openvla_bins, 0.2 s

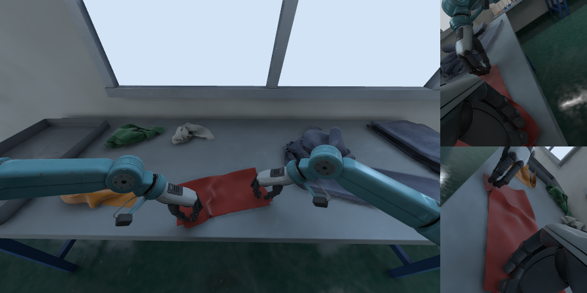R 146 167 500, -4 76 65, -94 -25 24, 9, tips 15 36 124, 21 59 125, 4 59 125. L -94 215 443, 7 84 54, -98 17 -14, 4, tips 15 -38 124, 21 -57 126, 4 -57 125. Base. Head 0 40. Camera 466, 0 -77 -64

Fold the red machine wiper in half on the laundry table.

128 128 128 128 128 128 29 128 128 128 128 128 128 128 128 128 122 128 128 129 131 130 18 128 129 128 128 128 128 128 128 128 128 128 128 128 128
